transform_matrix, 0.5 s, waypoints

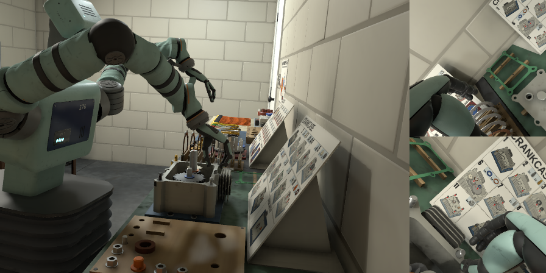R 513 85 986, 0 0 -100, 98 18 0, 22, tips 13 22 105, 18 57 105, 4 57 105. L 353 424 1131, 0 0 -100, -99 -16 0, 81, tips 13 10 103, 18 -89 104, 3 -90 105. Camera 742 -872 1241, -26 95 -18, 96 28 6
right matrix: -0.176 0.984 0.002 0.513 0.984 0.176 0.002 0.085 0.002 0.002 -1.000 0.986; gripper: 0.022; thumb: 0.013 0.022 0.105; index: 0.018 0.057 0.105; middle: 0.004 0.057 0.105
left matrix: 0.156 -0.988 0.001 0.353 -0.988 -0.156 -0.003 0.424 0.003 0.000 -1.000 1.131; gripper: 0.081; thumb: 0.013 0.010 0.103; index: 0.018 -0.089 0.104; middle: 0.003 -0.090 0.105

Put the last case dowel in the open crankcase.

right matrix: -0.597 0.802 0.001 0.458 0.802 0.597 0.001 -0.090 0.000 0.002 -1.000 0.993; gripper: 0.023
left matrix: 0.156 -0.988 0.001 0.352 -0.988 -0.156 -0.002 0.423 0.002 0.000 -1.000 1.132
